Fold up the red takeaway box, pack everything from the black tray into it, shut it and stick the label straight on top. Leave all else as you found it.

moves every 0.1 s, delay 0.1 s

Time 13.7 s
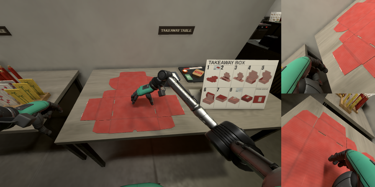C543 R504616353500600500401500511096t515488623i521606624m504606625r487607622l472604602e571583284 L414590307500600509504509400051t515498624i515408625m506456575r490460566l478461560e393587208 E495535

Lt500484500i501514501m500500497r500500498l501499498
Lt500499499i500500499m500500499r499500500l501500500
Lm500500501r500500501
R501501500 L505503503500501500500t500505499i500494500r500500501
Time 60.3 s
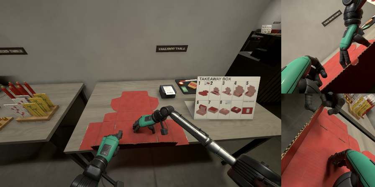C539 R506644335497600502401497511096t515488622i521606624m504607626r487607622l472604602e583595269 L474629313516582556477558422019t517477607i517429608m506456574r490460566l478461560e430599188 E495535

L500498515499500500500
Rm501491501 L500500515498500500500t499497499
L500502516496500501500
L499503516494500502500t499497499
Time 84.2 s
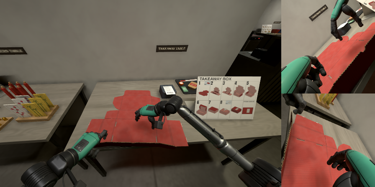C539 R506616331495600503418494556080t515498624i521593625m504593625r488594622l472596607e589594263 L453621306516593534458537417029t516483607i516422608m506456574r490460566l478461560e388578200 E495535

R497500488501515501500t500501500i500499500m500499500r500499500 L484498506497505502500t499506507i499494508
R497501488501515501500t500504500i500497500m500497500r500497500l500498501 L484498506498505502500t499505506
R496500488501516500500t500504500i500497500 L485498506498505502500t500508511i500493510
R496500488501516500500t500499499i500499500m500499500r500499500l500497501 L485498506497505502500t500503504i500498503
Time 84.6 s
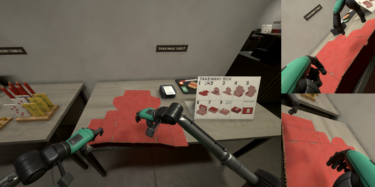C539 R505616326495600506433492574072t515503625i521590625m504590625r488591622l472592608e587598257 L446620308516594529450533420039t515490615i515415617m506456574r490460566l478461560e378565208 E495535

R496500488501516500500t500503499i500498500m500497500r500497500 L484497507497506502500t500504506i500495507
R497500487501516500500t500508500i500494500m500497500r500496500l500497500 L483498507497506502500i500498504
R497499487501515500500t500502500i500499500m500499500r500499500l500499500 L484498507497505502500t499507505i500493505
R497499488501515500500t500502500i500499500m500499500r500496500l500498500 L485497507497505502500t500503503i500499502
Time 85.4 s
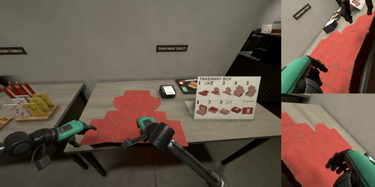C539 R502616315498599511476489596056t515513624i521583625m504585625r488585622l473586609e576606247 L433618314515597518436523426055t516501625i515405626m506456574r490460566l478461560e371544222 E495535

R497499487501516501500t500501500i500499500m500499500r500499500l500499500 L485498506497506502500t499507499i500494499
R497498489501514501500t500501500i500497500m500495500r500497500l500497500e486505495 L487498505498505502500
R498499491500511500500 L490498504498503501500t500507498i500493498
R499500494500507499500l500498500 L493498503499502501500
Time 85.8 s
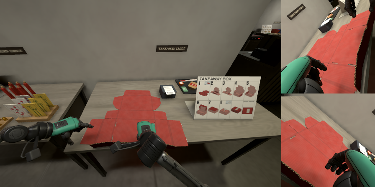C539 R501615310499599513498487599051t515515624i521581625m504582625r488582622l473583609e570608244 L427617316513598513430519431066t515508624i515398625m506456574r490460566l478461560e370542224 E495535

hold
Rm500499500
R500500500500500500500
hold
hold
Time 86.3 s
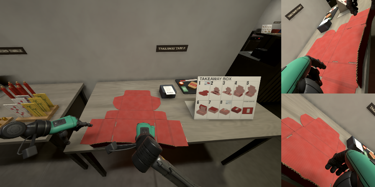C539 R501615309500599513503487599050t515514624i521580625m504579625r488580622l473582609e569608244 L425617317512598513429518432071t515512623i515395624m506456574r490460566l478461560e370542224 E495535

hold
hold
L500499499i501500500
hold
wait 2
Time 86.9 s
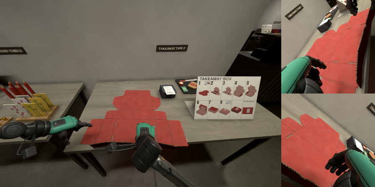C539 R501615309500599513503487599050t515514624i521580625m504579625r488580622l473582609e569608244 L425617316512598513429518432071t515512623i516395624m506456574r490460566l478461560e370543224 E495535

Lt500499501i500502501
Lt507495502i500498500m500500502
Lt537473501i503486494m499499517r500501508l501500501
Lt558444487i507472484m497467547r498488538l499499517
Lt551419467i509466476m498414541r493443553l492474542
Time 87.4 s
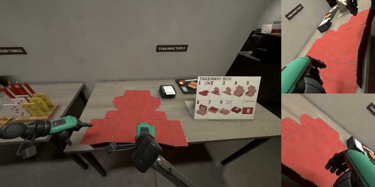C539 R501615309500599513503487599050t515514624i521580625m504579625r488580622l473582609e569608244 L425617316512598513429518432061t538499625i517388621m506457585r490461571l479461561e370543224 E495535

Lt512412453i508475480m499395508r493400525l481431534
Lt484435462m501422481r494409494l482419506
Lt476465480i502495495m501467479r499453482
Lt488490495i501497496m500491492r500489491l497478485
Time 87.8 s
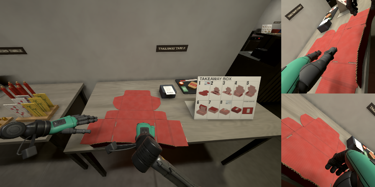C539 R501615309500599513503487599050t515514624i521580625m504579625r488580622l473582609e569608244 L425617316512598512429518432031t562399576i526358599m504349605r482361603l460383591e370543224 E495535

Lt494497499i501497496r500494494l500494494
R500503500t500503500i500498500r500499500l500499500
R500508501t500508500i500496500m500498500r500497500l500497500 Li500500499m500499498
R500514501t500502500i500499500m500499500 Li500501501
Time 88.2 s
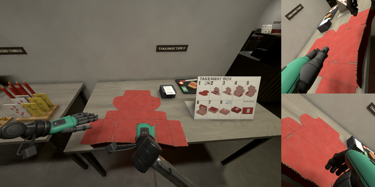C539 R501617309501599513503487599047t515517624i521578625m504579625r488579622l473581609e569608243 L425617316512598513429518432030t556396575i527356596m504346602r482355598l460378585e370543224 E495535

R500519501t500511498i500494499m500496499r500496500l500497500
R500522501t499500500i500498500m500498500 Lm500499498
R500523501501500500500t500504500i500497500m500499500r500495500l500495500 Lm500498497
R500520501t501513498i500492499m500496500r500496500
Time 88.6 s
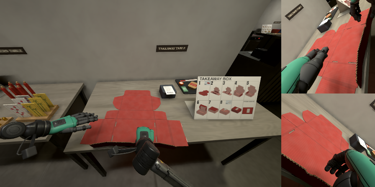C539 R501626310501599513502487599039t515522624i521575625m504576625r488575622l472577609e572608240 L425617316512598513429518432029t556396575i527356597m504349605r482355597l460377585e370543224 E495535

R500516501t500501500i500496500m500496500r500496500l500496500 Lm500497497
R500512500t500499500i500497500m500496500r500497500l500497500
R500507500m500496501 Lm500497496
R500503501t500506499i500497499m500499500 Lm500498497
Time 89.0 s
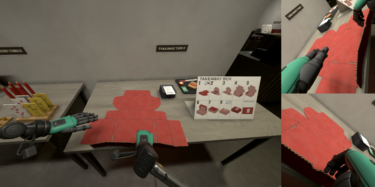C539 R501632310501599514503486599031t515525624i521570625m504572625r488571622l472572609e573608239 L425617316512598513429518432030t556396575i527356597m504346602r482355597l460377585e370543224 E495535

R500501501t501516496i500493498m500498499 Lm500500499
Rt500501500i500499500m500499499 Lm500501501
Rt500504499i500497500m500496499r500497500l500497500 Lm500501501
Rt499493503i500502502m500499501
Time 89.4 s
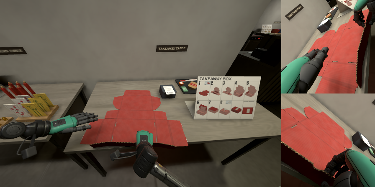C539 R501632310501599514503486599020t516533622i521566624m504570624r488570622l472572609e573608239 L425617316512598513429518432030t556396575i527356597m504346602r482355597l460377585e370543224 E495535

Rt500498502i500498501m500497501r500495500l500495500
Rt500499502i500497501m500497501r500495500l500495500
Rt500503500i500495500m500495500r500495500l500495500
Rt500504500i500494500m500495500r500495500l500494500
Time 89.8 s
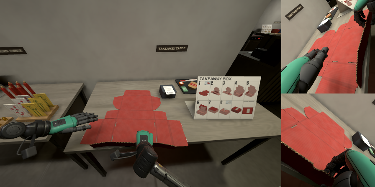C539 R501632310501599514503486599018t515531624i521563626m504565625r488564622l472565609e573608239 L425617316512598513429518432030t556396575i527356597m504347602r482355597l460377585e370543224 E495535

Rt500504500i500494500m500495500r500495500l500494500
Rt500504500i500494500m500495500r500495500l500494500
Rt500504500i500494500m500495500r500495500l500494500
Rt500504500i500494500m500495500r500495500l500494500
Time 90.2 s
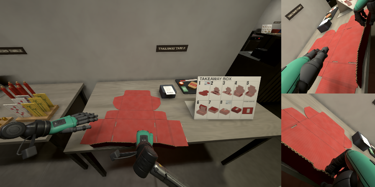C539 R501632310501599514503486599007t515536624i521556626m504559625r488558622l472558609e573608239 L425617316512598513429518432030t556396575i527356597m504347602r482355597l460377585e370543224 E495535

Rt500504500i500494500m500495500r500495500l501495500
Rt500504500m500495500r500495500
Rt499500500i500498499m500495500
Rt501511496i500492497m500498499r500494500l500496500
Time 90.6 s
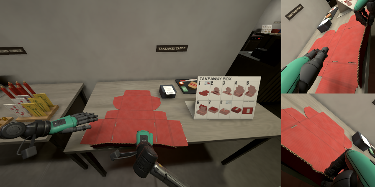C539 R501632310501599514503486599001t515537625i521552626m504553626r488552622l473553609e573608239 L425617316512598513429518432030t556396575i527356597m504347602r482355597l460377585e370543224 E495535

Rt503527488i499484493m500495496r500496498
Rt506540477i498477489m500492494r501494497
Rt506541476i496477488r501493497
Rt505541476i494477488r501494497
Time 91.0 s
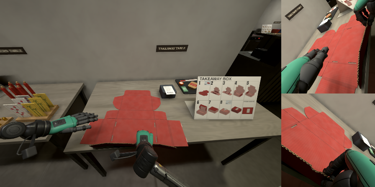C539 R501632310501599514502486599000t516539624i522551626m503552624r487551622l472550610e573608239 L425617316512598513429518432030t556396575i527356597m504347602r482355597l460377585e370543224 E495535

Rl501497499
Ri497476487r502493497
hold
hold
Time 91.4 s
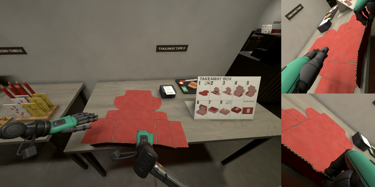C539 R501632310501599514502486599000t515539624i521551626m503551623r488550622l472549609e573608239 L425617316512598513429518432030t556396575i527356597m504347602r482355597l460377585e370543224 E495535

hold
Le501506498
Re501499502 Le501511495
Rm502494497l502499499 Le502515494
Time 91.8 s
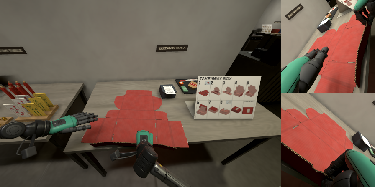C539 R501632310501599514502486599000t515539624i521551626m503551623r488550622l472549609e573607239 L425617316512598512429517432030t556396575i527356597m504347602r482355597l460377585e371545223 E495535

Le503517493
R500500499 L499502499e504522492
R500495501499500500500 L496500502500501499500e504519494
R500491502498499500500 L492503504e504515497
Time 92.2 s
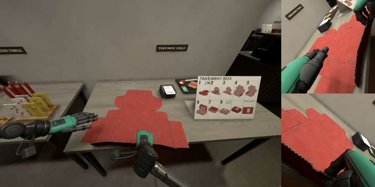C539 R500631310501599514502486599000t516539624i522551626m505552624r488550622l473549609e573607239 L425617316513598512429518432030t556396575i527357597m504347602r482355597l460377585e372551220 E495535

R500487503496499500500 L488503506500501500500
R500485503496498500500 L485505507501502500500
R501486503496497500500i497475487m499494498r501494496 L484506507501502499500
R503488505497496500500 L484505508500502499500
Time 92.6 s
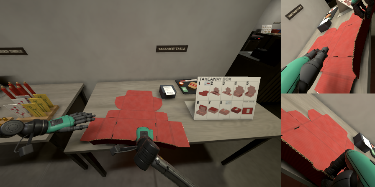C539 R501626312500600508499492600000t516540624i521552626m505551624r488550622l473548609e572608243 L419619320514598513427519434030t556396575i527356597m504347602r482355597l460377585e374558220 E495535

R504491508498494500500 L484506508500502500500
R506492510499493499500 L485506508501502500500
R506493509499492499500t505539477i497473486m501494497r500496498 L485505507
R505494508499492500500 L485505507500501499500
